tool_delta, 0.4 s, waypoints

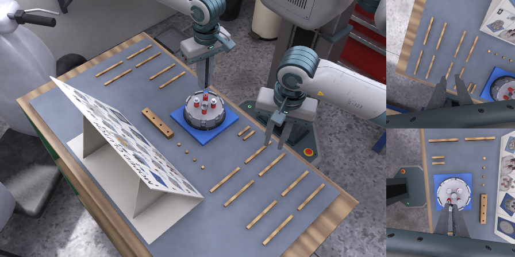R 29 755 724, -1 100 0, -86 -1 -51, 10. L 205 749 506, 0 100 0, -95 0 32, 24. Camera 909, 0 81 59, 100 1 0

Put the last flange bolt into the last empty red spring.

R499494521500499494491 L500500500
